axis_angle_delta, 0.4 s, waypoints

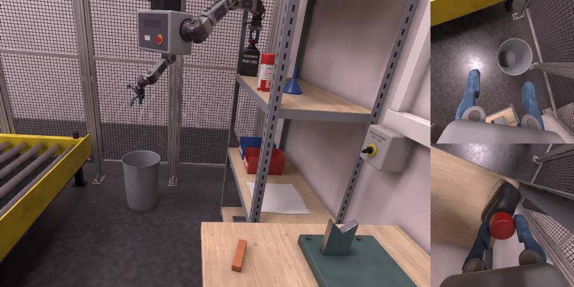R 517 -246 1452, 4 8 -100, 15 99 9, 38. L 9 334 970, -8 37 -93, 98 20 0, 72. Base. Camera -973 -1262 1468, 71 59 -39, 67 -74 8

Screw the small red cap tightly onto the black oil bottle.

right position: 0.0 0.0 0.0; rotation: 0.73 -0.68 0.00 0.5; gripper: 5.4
left position: 0.0 0.0 0.0
base: 0.0 0.0 0.0
